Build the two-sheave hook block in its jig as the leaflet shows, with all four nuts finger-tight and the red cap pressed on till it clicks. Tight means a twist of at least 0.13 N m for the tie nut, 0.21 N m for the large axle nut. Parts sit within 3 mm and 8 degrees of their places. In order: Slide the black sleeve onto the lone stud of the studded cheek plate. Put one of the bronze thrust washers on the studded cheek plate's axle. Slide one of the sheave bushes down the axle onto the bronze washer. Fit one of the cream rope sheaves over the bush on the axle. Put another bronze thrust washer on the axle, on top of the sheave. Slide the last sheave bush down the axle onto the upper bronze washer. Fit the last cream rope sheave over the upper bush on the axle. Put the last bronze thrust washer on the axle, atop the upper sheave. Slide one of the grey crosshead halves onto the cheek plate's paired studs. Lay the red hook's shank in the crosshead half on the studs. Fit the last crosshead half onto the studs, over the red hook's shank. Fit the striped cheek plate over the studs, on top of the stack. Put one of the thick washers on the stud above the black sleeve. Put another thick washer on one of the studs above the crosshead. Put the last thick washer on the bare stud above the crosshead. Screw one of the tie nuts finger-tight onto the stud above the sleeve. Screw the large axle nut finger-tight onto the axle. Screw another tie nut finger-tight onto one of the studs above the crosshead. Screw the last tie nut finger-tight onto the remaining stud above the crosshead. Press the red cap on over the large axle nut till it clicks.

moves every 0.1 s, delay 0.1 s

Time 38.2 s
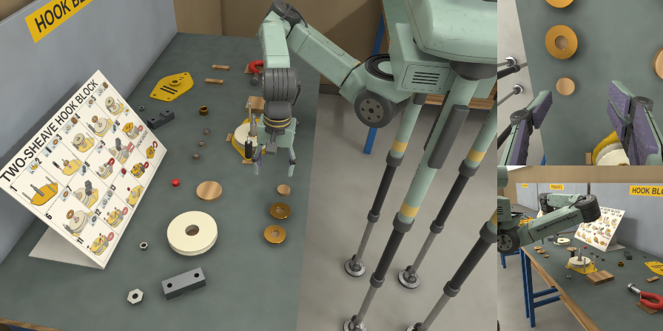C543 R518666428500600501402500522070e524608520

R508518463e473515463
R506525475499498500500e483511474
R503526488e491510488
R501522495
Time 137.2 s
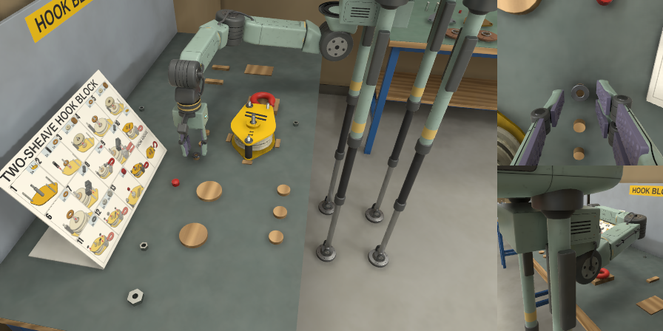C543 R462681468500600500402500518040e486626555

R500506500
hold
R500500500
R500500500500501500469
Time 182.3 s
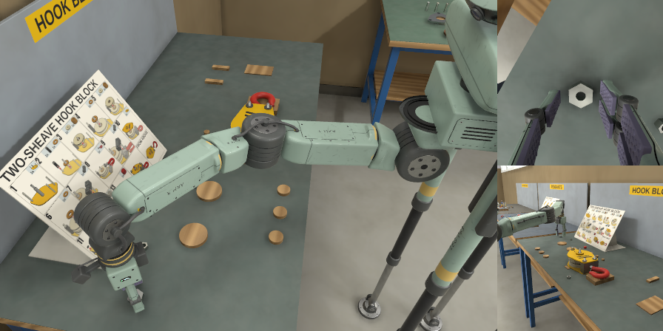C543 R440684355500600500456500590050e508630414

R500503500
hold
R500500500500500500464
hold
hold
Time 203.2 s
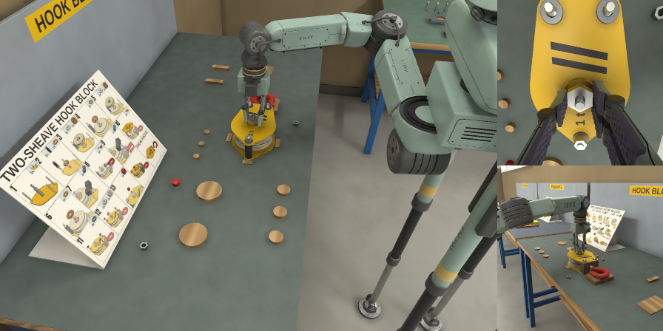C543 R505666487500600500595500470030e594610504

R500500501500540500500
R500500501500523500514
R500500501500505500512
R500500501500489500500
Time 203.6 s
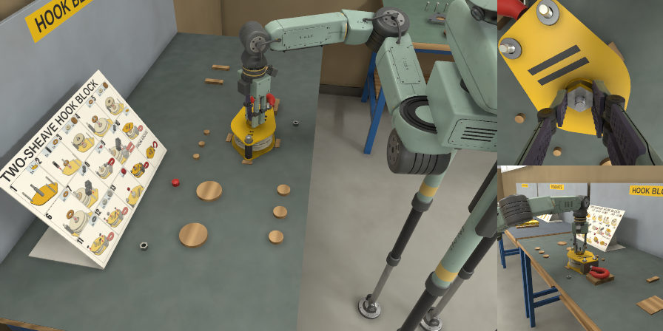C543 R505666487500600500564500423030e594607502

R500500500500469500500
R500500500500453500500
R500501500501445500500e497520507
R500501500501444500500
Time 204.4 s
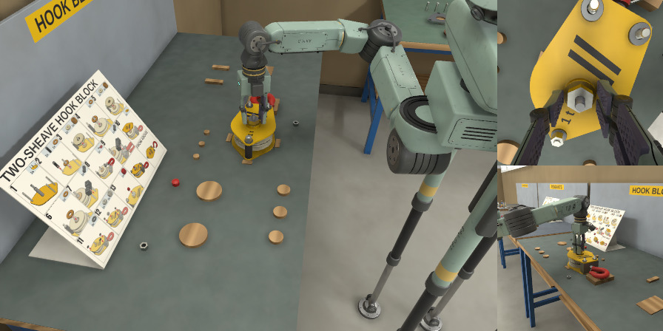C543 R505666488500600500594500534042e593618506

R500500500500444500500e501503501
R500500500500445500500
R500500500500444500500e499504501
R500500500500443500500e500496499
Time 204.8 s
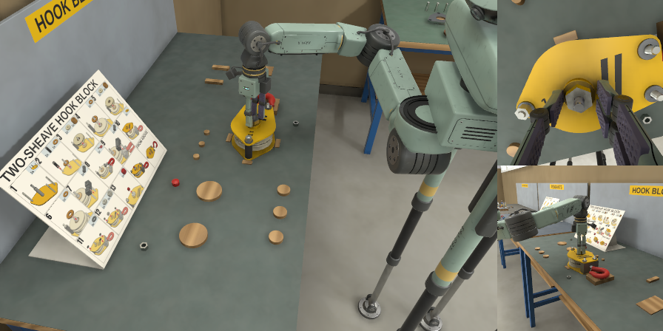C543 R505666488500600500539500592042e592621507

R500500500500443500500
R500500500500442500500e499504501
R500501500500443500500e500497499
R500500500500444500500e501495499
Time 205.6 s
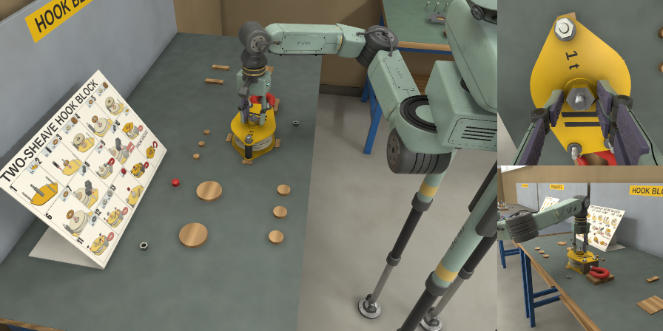C543 R505667488500600499404500530042e592621507

R500500500500444500500e499497499
R500501500500443500500
R500500500500444500500e499504501
R500500500500445500483e500496499
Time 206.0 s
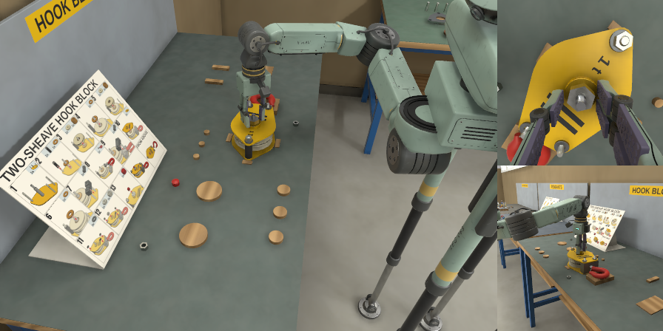C543 R505666488500600500413500450042e592620507

R500499500501458500500
R500499500500471500500e499497499
R499501500500485500500
R500501501500495500500
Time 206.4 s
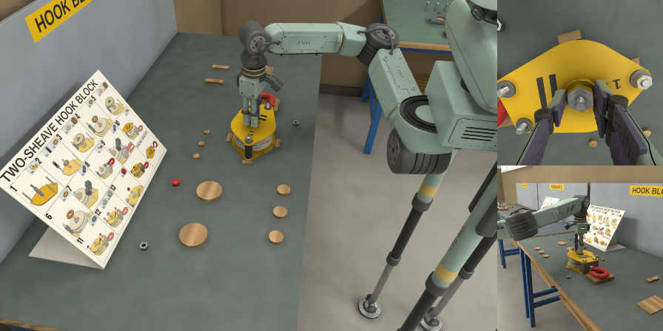C543 R505666488500600500461500408031e592620506

hold
hold
R501501501500501500493
R501501501500501500504
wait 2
R501501501500512500490
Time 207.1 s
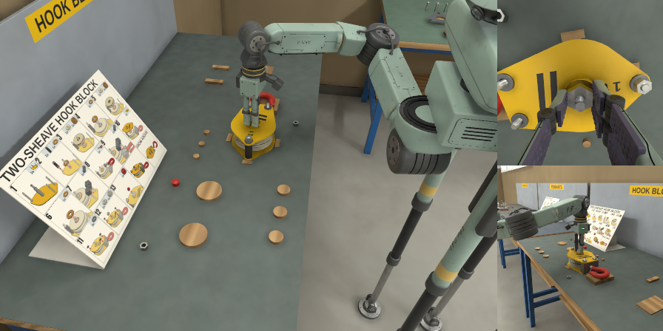C543 R505666488500600500465500406030e592620506

R501501501500525500500
R501501501500539499500
R501501501500550499500
R501501501500554500500
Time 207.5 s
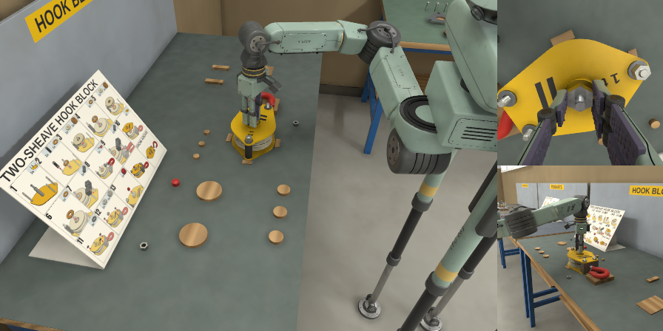C543 R505666488500600500437500422029e592617506

R501501500500554500500
R500501500500555500500
R500501500500555500500
R500501500500554500500e501497499
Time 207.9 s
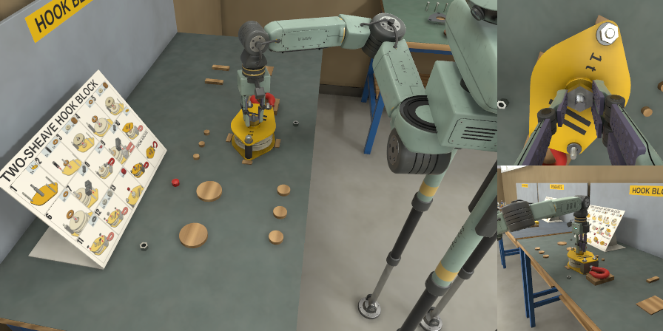C543 R505666488500600500401500490029e593611504

R500501500500554500500
R500501500500553500500e499504501
R500501500500553500500e499503501
R500501500500553500500e500497499
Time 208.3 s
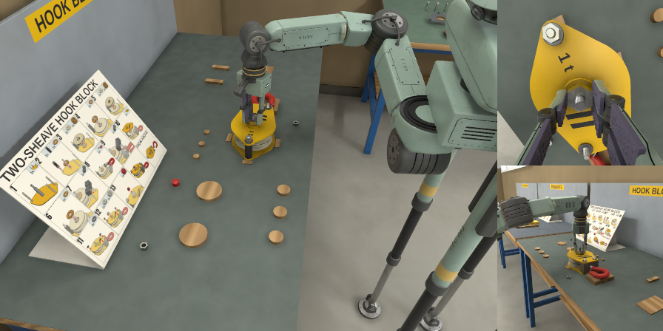C543 R505666488500600500423500563029e594610504

R500501500500553500500e501502501
R500501501500555500500
R500501501500553500500e499504501
R500501501500553500500e499503501
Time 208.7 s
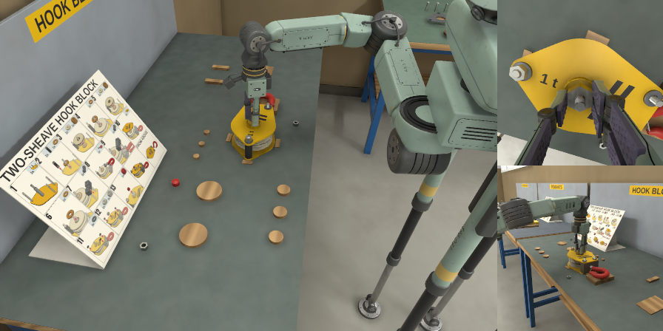C543 R505666488500600500491500600029e594610503

R499501501500553500500e500497499
R499501501500549500500e500502501
R500501501500544500500
R500501501500532500500
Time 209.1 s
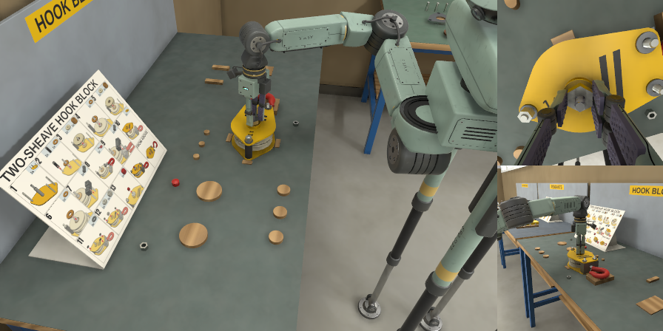C543 R505667487500600500561500579029e594610504

R500501501500520500500
R500501501500515500500e500500500
R500501501500514500500e500508503
R500501501500515500500e499512504
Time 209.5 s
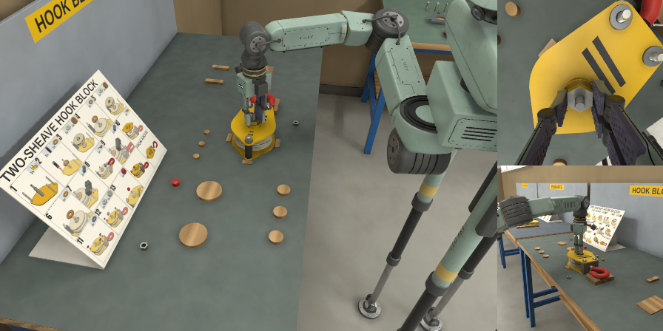C543 R505667487500600500586500552029e594609503

R500501501500514500500
R500501501500509500500
hold
hold
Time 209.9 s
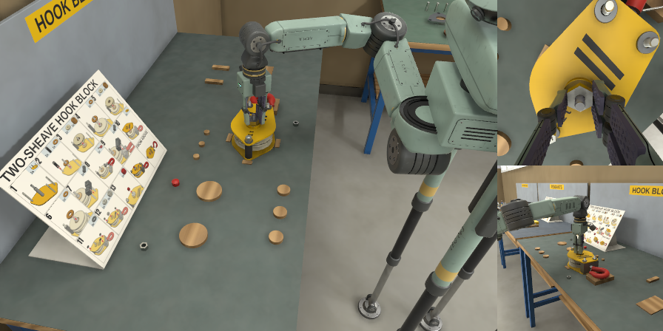C543 R505667487500600500593500537029e594611504

R500501502500502500515
hold
R500500501
hold
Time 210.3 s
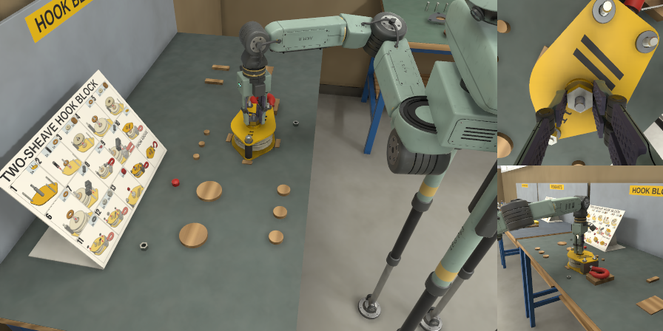C543 R505667488500600500594501535035e594611504

hold
hold
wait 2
R500487500
R499474498500499500492
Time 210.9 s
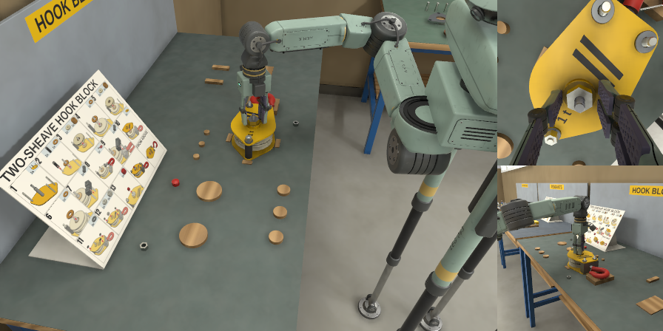C543 R505667488500600500594500535045e594611504

R492472488500494500500
R484480476500489500500
R477492467500484500500
R475503462500482500500
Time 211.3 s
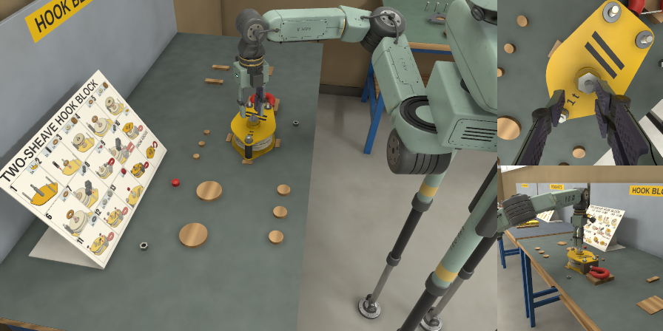C543 R502657483499600500590501543037e590607502

R473508459500481500500
R473508459500481500500e461507494
R473508459500480500500
R473508460500481500500
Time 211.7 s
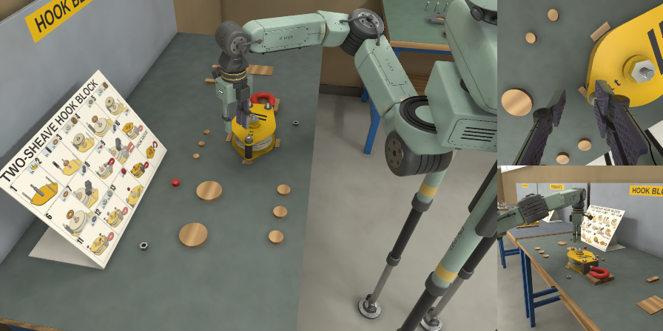C543 R490659466500600500575500566037e574608500

R473508460500481500500
R473507459500480501500
R473508459500481501500
R474508460500481501500
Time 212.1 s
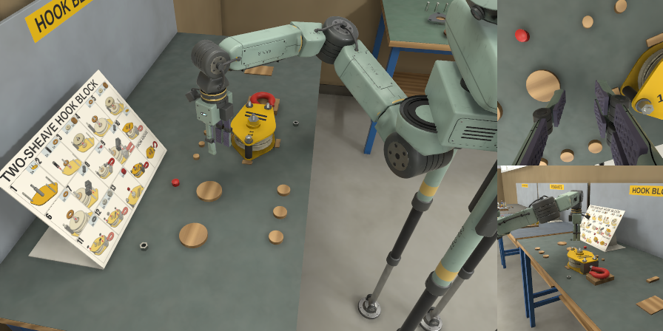C543 R479662449500600500553500585037e557610493

R474507460499481500500
R473507459499481500500
R473508460500481501500
R474508460500481501500
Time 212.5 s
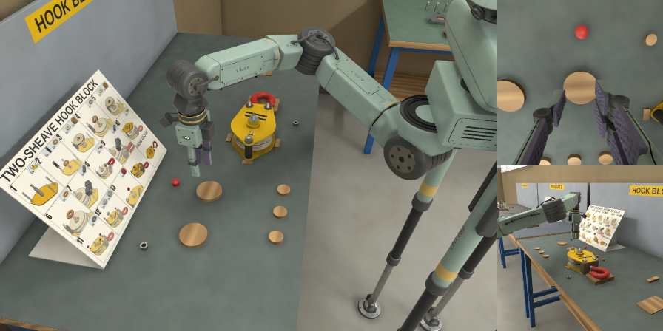C543 R468665431501600500528500596037e541613483

R473508460500481501500
R473507460500481501500
R474507460500481501500
R473508460500481501500
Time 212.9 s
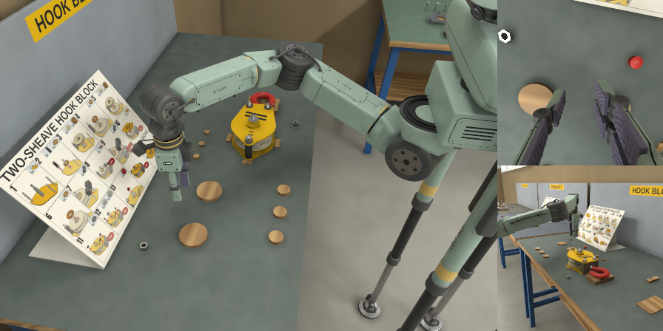C543 R456669414501600500499500600037e527616469

R473508460500481501500
R473508460500481501500
R475508463500482501500
R479509468500484501500
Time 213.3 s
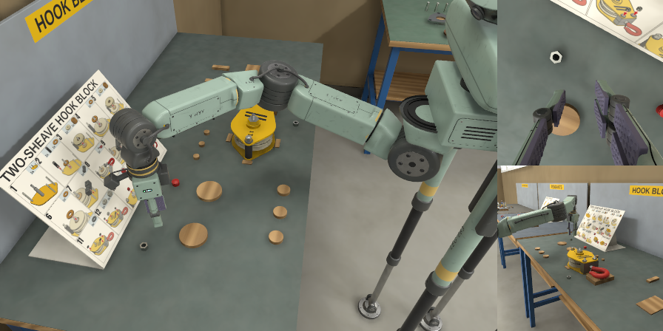C543 R445672397501600500471500596037e516620451

R486514479500490501500
R492518490500495501500
R497512498
hold
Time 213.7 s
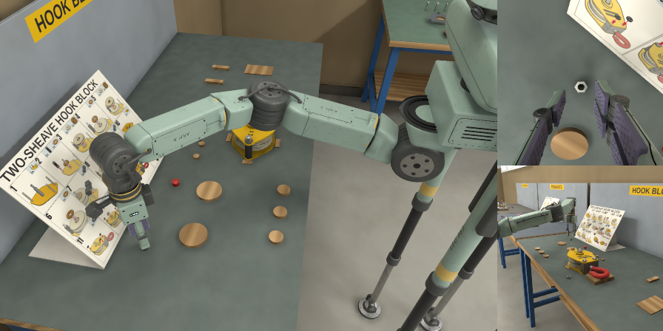C543 R439678387501600501456500590037e511624440

R500500501
hold
R500502500
R500507501
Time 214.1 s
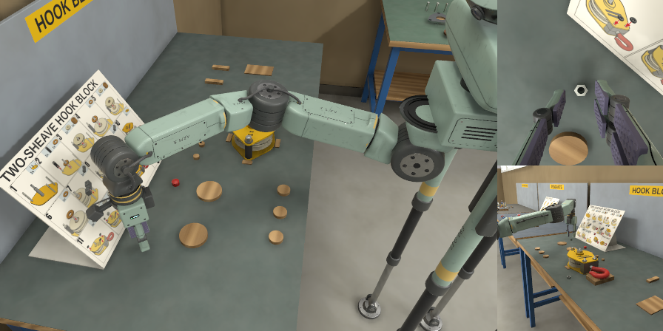C543 R438679387500600500456500590037e511625440

R500513502500499500500
R500516502
R500514500
R500508499
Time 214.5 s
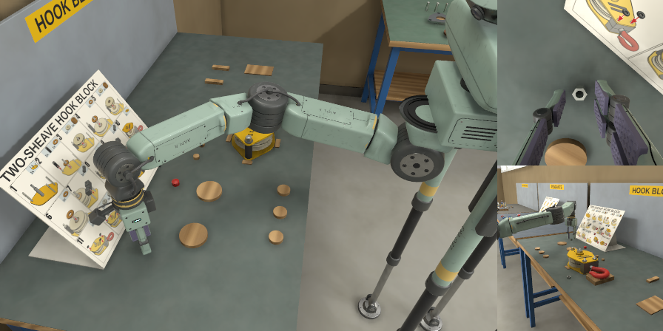C543 R438683388500600500455500589037e511627441

hold
R500500500
R500500500499500500463
hold
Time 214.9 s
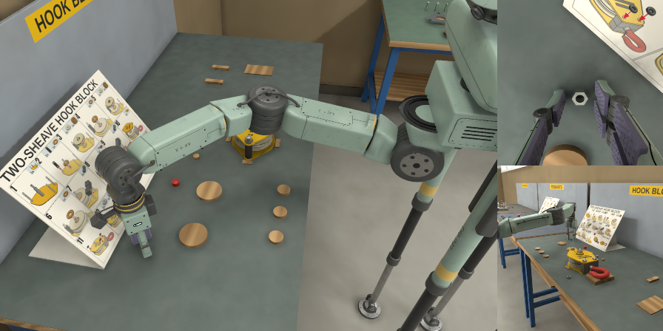C543 R438685388500600500455500589037e511628441

R500500500500500500500
hold
hold
hold
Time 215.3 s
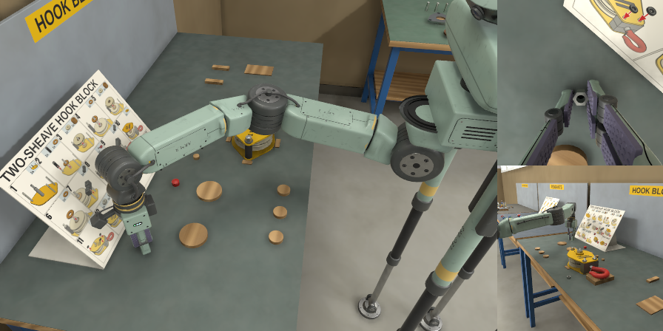C543 R438685387500600500455500589018e511628442

hold
hold
hold
hold
R502489504500499500500
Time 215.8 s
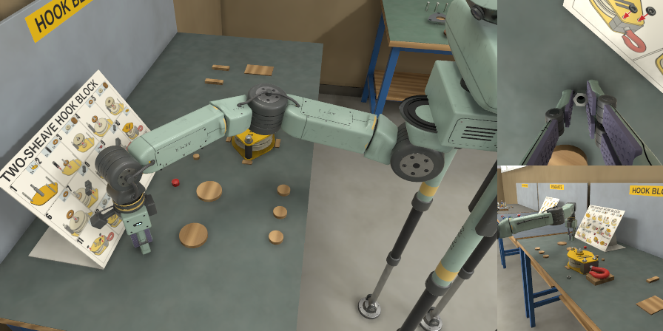C543 R438685388500600500455500589016e511628441

R505479510500497500500
R512479524500492500500
R518486537500487500500
R523490546500485499500
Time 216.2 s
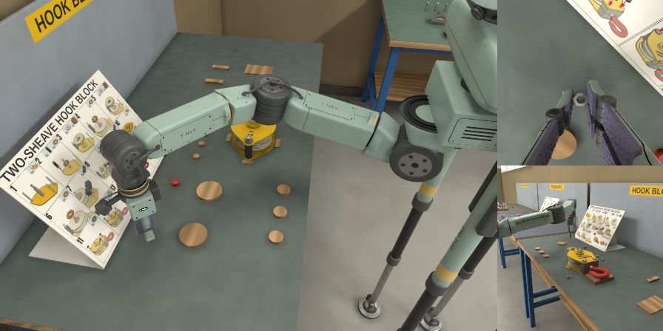C543 R442679394499600500448499585016e513624447

R525491549500484499500
R526491549500483499500e526499545
R526491550500483499500
R525491550500483499500
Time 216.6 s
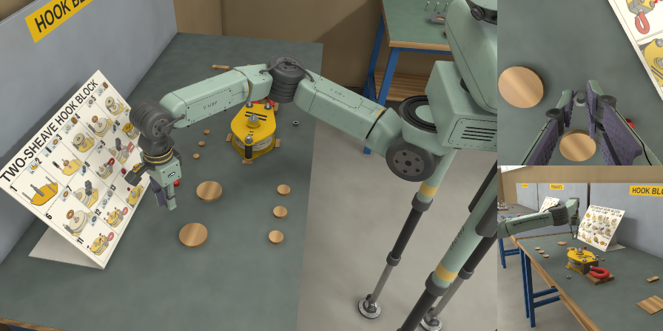C543 R452675414499600500429499571016e523622467

R525491550500483499500
R525491549500483499500
R525491549500484499500
R525490550500484499500
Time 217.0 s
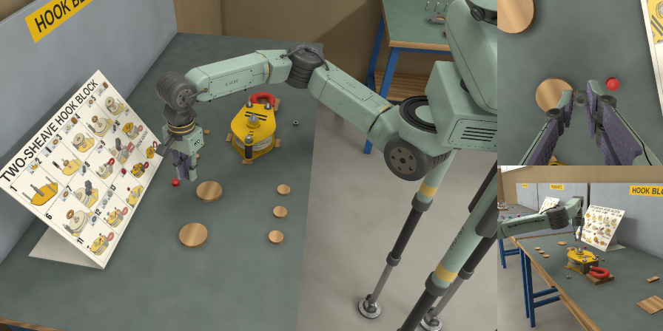C543 R463671435499600499414500551016e537622483

R525491549500483499500
R525491548501483499500
R525491548501484499500
R525490550500484500500e539490518
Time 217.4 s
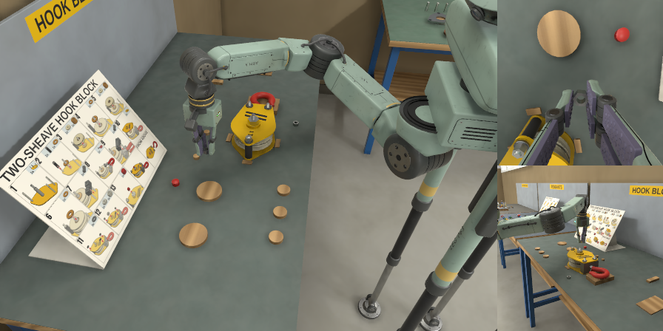C543 R473667456500600500404500529016e552622494

R525491549500484500500e538489515
R525491550500483500500e535494513
R525491549500483499500e532502512
R524491548500484499500e532494508
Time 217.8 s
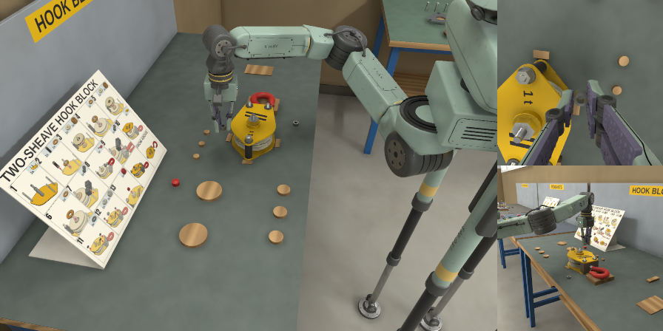C543 R484663477500600499400500505016e568619501

R524491548501484499500e532488505
R525491549501484500500e529491504
R525491549500483500500e527500505
R523492544500485500500
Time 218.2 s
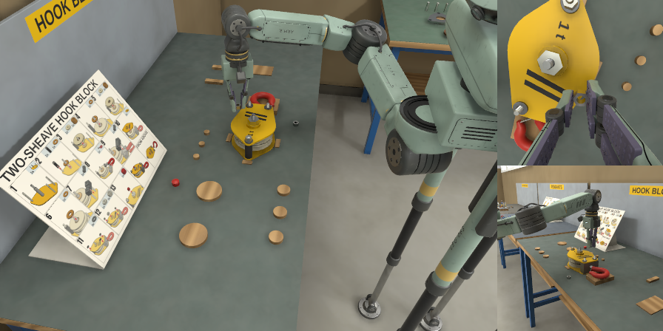C543 R495659498500600499402500481016e581616504

R520495539501487500500
R513504527501491499500
R507511514500495499500
R502510505
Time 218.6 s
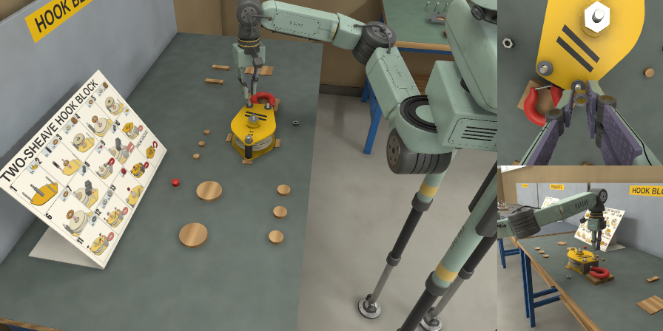C543 R502658512500600499406500465016e589618506

hold
hold
hold
R500501500
R500503500
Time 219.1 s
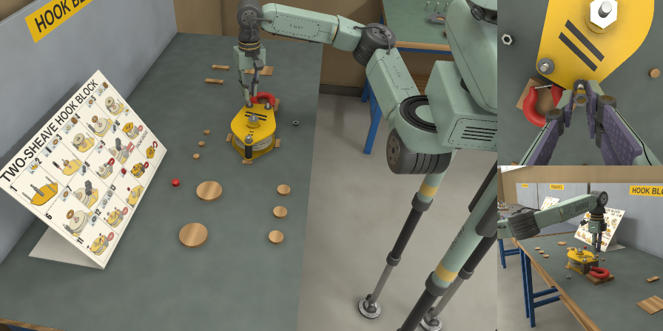C543 R502660513500600499407500464016e590620506

R500505500
R500506499
R501506499
R501505500
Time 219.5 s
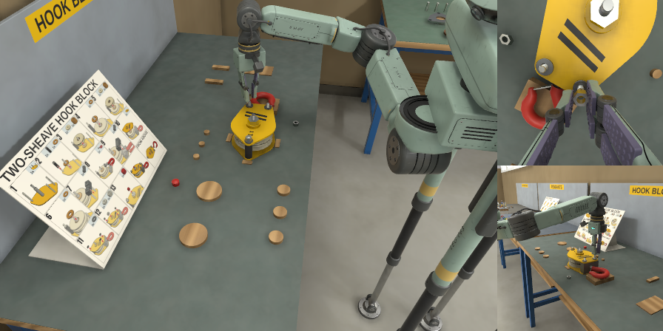C543 R502662513501600499407500464016e590620506

R500505500
R500505500
R500506500
R500506500
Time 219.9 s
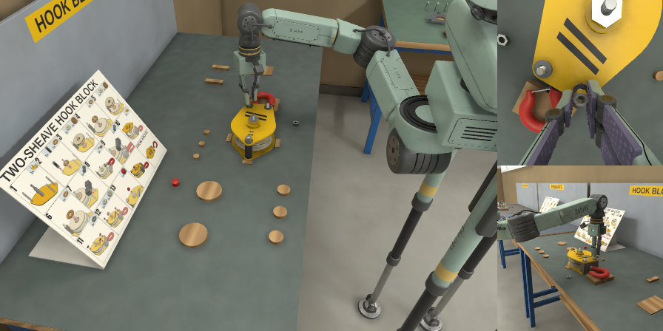C543 R502664513501600499407500464016e590622507

R500506500
R500506500
R500505500
R500502500
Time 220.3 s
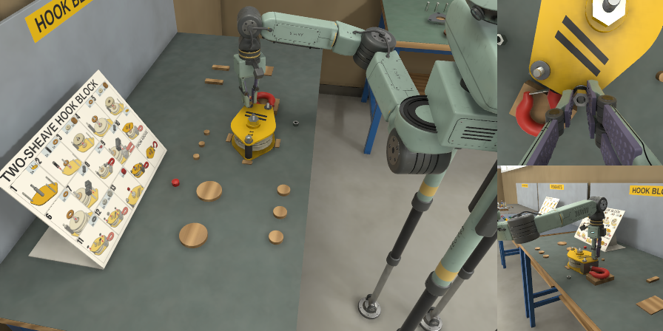C543 R502667513500600499407500464016e591623507

hold
hold
R500501500500511500500
R500501499500525500500
R500501499500539500500
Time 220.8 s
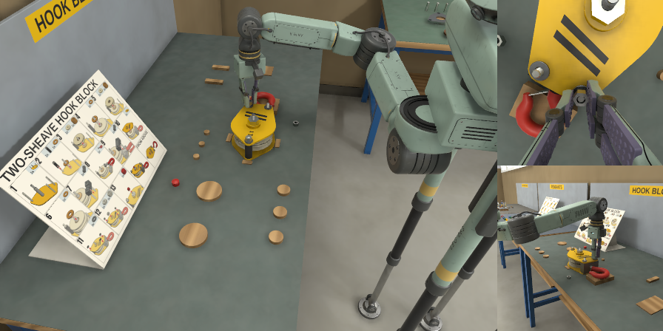C543 R502667513500600499406500466016e591623507

R500501499500548500500
R500501499500554500500
R500501499500554500500
R499501500500554500500
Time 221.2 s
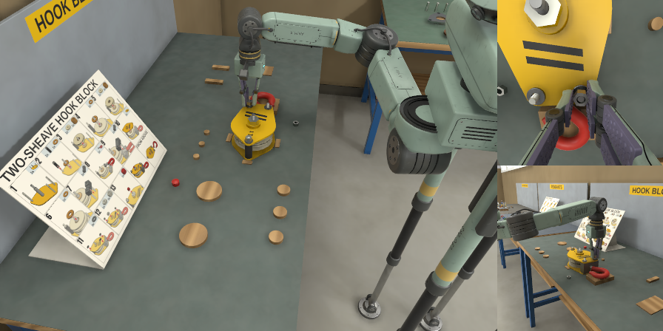C543 R502667513500600499406500535016e591620506

R499501500500554500500
R499501500500554500500
R499501500500554500500
R499501500500555500500
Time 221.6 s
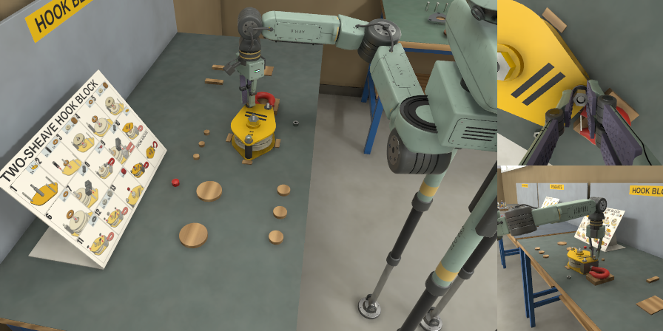C543 R502667513500600499459500591016e592616505

R499501500500555500500
R499501501500554500500
R499501501500553500500
R499501501500554500500e500500500
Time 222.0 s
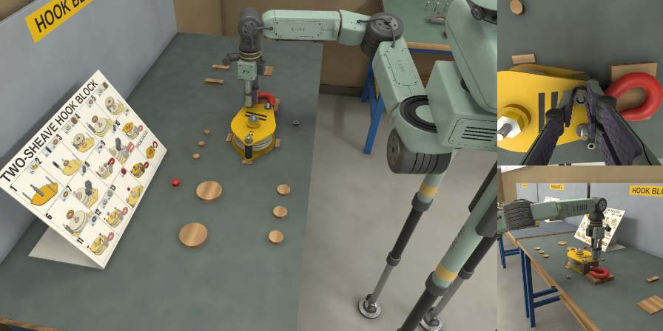C543 R502667512499600500537500593016e592611504

R500501501500555500500
R500501501500555500500e500498499
R500501501500555500500e499503501
R500501501500554500500
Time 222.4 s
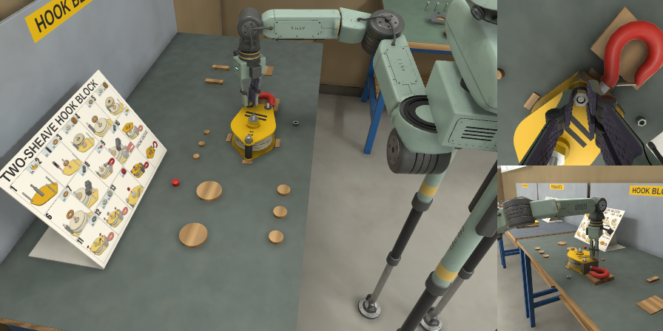C543 R502667513499600500592501539016e592609503

R500501501500554500500e499498499
R501501501500555500500e500503501
R501501501500554499500
R501501501500555499500e499494498
